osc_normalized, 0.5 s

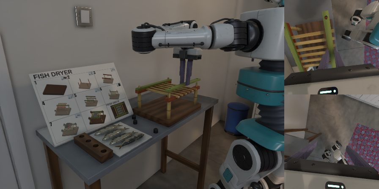R 340 -272 263, 0 0 -100, -77 -64 0, 128. L 283 285 182, 0 1 -100, -86 -52 0, 21. Base. Camera -530 732 412, 92 -25 -31, -27 -96 0

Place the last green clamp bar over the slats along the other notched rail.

[0.000, 0.000, 0.000, 0.000, 0.000, 0.000, -1.00, -0.004, 0.005, -0.036, 0.000, 0.000, 0.000, 1.00, 0.000, 0.000, 0.000]
